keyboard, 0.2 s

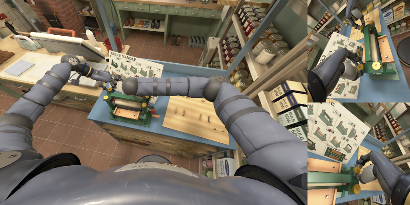R -41 524 367, 0 100 0, 56 0 83, 17, tips 15 30 124, 24 61 125, 6 63 125, -9 40 58, -21 40 53. L -266 525 416, 0 100 -1, -98 0 -19, 16, tips 16 -31 124, 25 -62 126, 5 -62 125, -10 -40 59, -21 -40 53. Base. Camera 747, 0 85 52, 100 0 0

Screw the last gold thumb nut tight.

R> r1 s1 e1 x15 thumb 1 1 0 index 0 -1 0 ring -1 1 -1 little 0 0 -1 L> e1 x15
